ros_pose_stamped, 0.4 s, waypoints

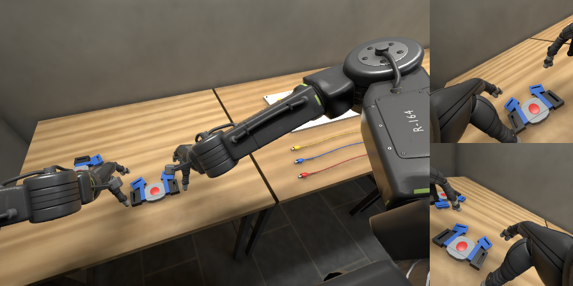R 456 -28 890, -1 29 -96, 100 3 0, 81, tips 12 -8 104, 20 85 105, 6 87 105, -9 34 55, -18 33 50. L 455 116 888, 1 -29 -96, -100 -3 0, 81, tips 12 8 104, 20 -85 106, 6 -87 105, -8 -34 55, -17 -33 50. Base. Camera 129 -22 1353, 64 -19 -74, -29 -96 0
right_pose: {position: {x: 0.4557, y: -0.0277, z: 0.8904}, orientation: {x: -0.689, y: -0.710, z: -0.103, w: 0.105}}
right_gripper: {position: 0.0806}
right_thumb: {thumb_x: 0.0125, thumb_y: -0.0077, thumb_z: 0.1041}
right_index: {index_x: 0.0202, index_y: 0.0854, index_z: 0.1052}
right_middle: {middle_x: 0.0055, middle_y: 0.0873, middle_z: 0.1053}
right_ring: {ring_x: -0.0085, ring_y: 0.0339, ring_z: 0.0553}
right_little: {little_x: -0.0178, little_y: 0.0328, little_z: 0.0498}
left_pose: {position: {x: 0.4546, y: 0.1159, z: 0.8883}, orientation: {x: 0.711, y: -0.688, z: 0.105, w: 0.100}}
left_gripper: {position: 0.0806}
left_thumb: {thumb_x: 0.0123, thumb_y: 0.0076, thumb_z: 0.1041}
left_index: {index_x: 0.0200, index_y: -0.0853, index_z: 0.1056}
left_middle: {middle_x: 0.0057, middle_y: -0.0870, middle_z: 0.1053}
left_ring: {ring_x: -0.0082, ring_y: -0.0335, ring_z: 0.0555}
left_little: {little_x: -0.0174, little_y: -0.0328, little_z: 0.0503}
base: {forward: 0.0000, left: 0.0000, turn_left: 0.000}

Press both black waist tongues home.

right_pose: {position: {x: 0.4672, y: -0.0680, z: 0.9280}, orientation: {x: -0.696, y: -0.707, z: -0.088, w: 0.088}}
right_thumb: {thumb_x: 0.0124, thumb_y: -0.0107, thumb_z: 0.1030}
right_index: {index_x: 0.0202, index_y: 0.0887, index_z: 0.1038}
right_middle: {middle_x: 0.0055, middle_y: 0.0899, middle_z: 0.1047}
right_ring: {ring_x: -0.0085, ring_y: 0.0339, ring_z: 0.0560}
right_little: {little_x: -0.0176, little_y: 0.0328, little_z: 0.0496}
left_pose: {position: {x: 0.4717, y: 0.1246, z: 0.9257}, orientation: {x: 0.709, y: -0.694, z: 0.089, w: 0.087}}
left_gripper: {position: 0.0801}
left_thumb: {thumb_x: 0.0124, thumb_y: 0.0106, thumb_z: 0.1031}
left_index: {index_x: 0.0201, index_y: -0.0896, index_z: 0.1043}
left_middle: {middle_x: 0.0057, middle_y: -0.0898, middle_z: 0.1056}
left_little: {little_x: -0.0172, little_y: -0.0328, little_z: 0.0504}
base: {forward: 0.0001, left: 0.0001, turn_left: 0.000}
